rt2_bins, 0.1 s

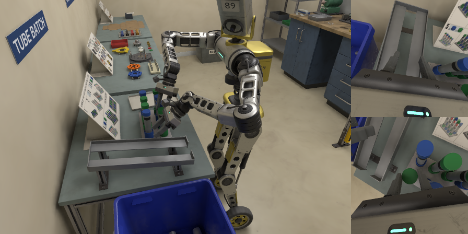R 434 79 1002, 37 36 -86, 70 -72 0, 40. L 476 266 1000, 76 5 -65, 6 -100 0, 53. Base. Camera 482 1165 1665, -9 -83 -55, -99 13 -4

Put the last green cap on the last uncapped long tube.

0 128 128 128 126 128 128 124 128 128 128 128 128 128 133 128 128 128
